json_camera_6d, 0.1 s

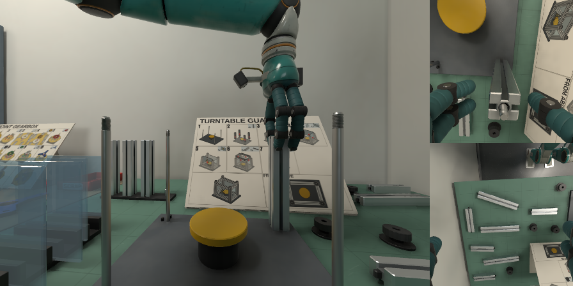R 451 -255 70, 0 100 0, -100 0 10, 126, tips 0 -75 146, 12 74 147, -12 74 147. L 120 -5 273, 1 100 2, 9 -2 100, 56, tips 0 38 146, 12 -36 147, -12 -36 147. Base. Head 6 0. Camera 174, 0 -100 0
{"right": {"position": [0.451, -0.255, 0.070], "rotation": [-0.097, 0.003, -0.995, -0.995, -0.001, 0.097], "gripper": 0.126, "thumb": [0.000, -0.075, 0.146], "index": [0.012, 0.074, 0.147], "middle": [-0.012, 0.074, 0.147]}, "left": {"position": [0.120, -0.005, 0.273], "rotation": [-0.996, 0.007, 0.089, 0.089, -0.023, 0.996], "gripper": 0.056, "thumb": [0.000, 0.038, 0.146], "index": [0.012, -0.036, 0.147], "middle": [-0.012, -0.036, 0.147]}, "base": [0.000, 0.000, 0.000], "head": [0.097, 0.002]}

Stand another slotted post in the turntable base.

{"right": {"position": [0.451, -0.255, 0.070], "rotation": [-0.098, 0.003, -0.995, -0.995, -0.001, 0.097], "gripper": 0.126, "thumb": [0.000, -0.075, 0.146], "index": [0.012, 0.074, 0.147], "middle": [-0.012, 0.074, 0.147]}, "left": {"position": [0.118, -0.038, 0.274], "rotation": [-0.995, 0.002, 0.097, 0.097, -0.016, 0.995], "gripper": 0.057, "thumb": [0.000, 0.037, 0.146], "index": [0.012, -0.035, 0.147], "middle": [-0.012, -0.036, 0.147]}, "base": [0.000, 0.000, 0.000], "head": [0.097, 0.002]}
